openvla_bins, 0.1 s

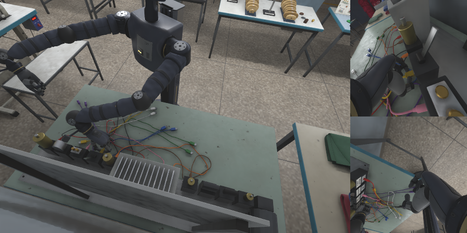R -718 -129 906, 82 56 8, -36 41 84, 10, tips 18 29 107, 18 65 108, 6 43 74, -10 41 66, -22 40 59. L -372 184 862, -9 76 64, -98 -18 9, 5, tips 18 -32 107, 19 -59 109, 7 -45 63, -10 -43 56, -22 -41 51. Base. Camera 862, 5 -57 -82

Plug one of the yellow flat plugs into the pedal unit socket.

128 128 128 128 128 128 28 128 128 128 128 128 128 128 128 128 128 128 128 128 128 128 128 129 127 128 128 128 0 128 128 128 128 128 128 128 128 128 128 128 128 128 128 128 128 128 128
